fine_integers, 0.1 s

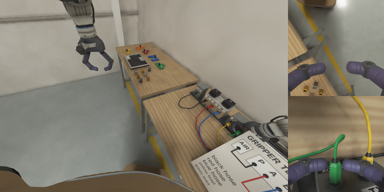R 395 -470 899, 27 15 -95, 83 46 31, 20, tips 0 -20 129, 0 16 129. L 461 272 1202, 0 0 -100, -12 99 0, 28, tips 0 23 130, 0 -22 131. Base. Camera 96 10 1454, 67 11 -73, 15 -99 0
39532,-46986,89916,15037,25451,4026,1981,0,-2012,12876,0,1628,12909,46142,27193,120153,-1851,31354,-51,2846,0,2291,13010,0,-2215,13059,0,0,0

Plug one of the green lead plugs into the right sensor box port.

39550,-47014,89907,15038,25443,4028,2671,0,-2189,13020,0,2128,13008,46168,27156,120148,-1853,31357,-47,2839,0,2305,13013,0,-2208,13050,2,-2,0
